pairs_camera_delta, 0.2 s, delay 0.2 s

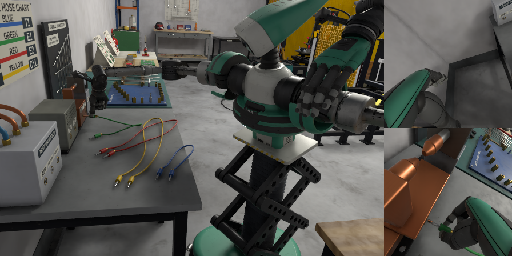R -464 -63 1326, -21 97 14, -15 -18 97, 4, tips 16 32 125, 16 56 126, 6 45 63, -10 43 56, -22 42 51. L 260 -49 579, -5 93 38, 81 -18 56, 96, tips 15 12 123, 21 -106 124, 4 -106 125, -13 -107 122, -28 -104 102. Base. Camera 520, 5 -93 -38

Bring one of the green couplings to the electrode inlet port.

R: position x=-2 y=+0 z=-1 rotation rx=+0.1 ry=-1.4 rz=-0.6 grip=-4 thumb thumb_x=+2 thumb_y=+17 thumb_z=-5 index index_x=+3 index_y=-17 index_z=-6 middle middle_x=+0 middle_y=+0 middle_z=+0 ring ring_x=+0 ring_y=+0 ring_z=+0 little little_x=+0 little_y=+0 little_z=+0 | L: position x=+0 y=+0 z=+0 | base forward=+0 left=+0 turn_left=+0.0
